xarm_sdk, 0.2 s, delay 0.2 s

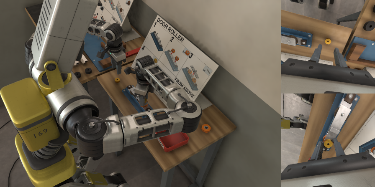R 375 -16 63, 0 0 -100, 82 58 0, 33. L 366 202 87, 0 0 -100, 3 100 0, 38. Base. Camera -83 -646 970, 38 55 -74, 83 -56 1
right.set_servo_cartesian([374.8, -16.2, 63.2, -179.9, -0.2, 125.3])
right.set_gripper_position(258)
left.set_servo_cartesian([365.6, 201.6, 86.8, -179.8, 0.0, 178.5])
left.set_gripper_position(297)
base.move(0.0, 0.0, 0.0)

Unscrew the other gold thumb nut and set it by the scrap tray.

right.set_servo_cartesian([374.7, -16.2, 63.3, -179.9, -0.2, 74.1])
left.set_servo_cartesian([365.6, 201.5, 86.9, -179.9, 0.0, 178.5])
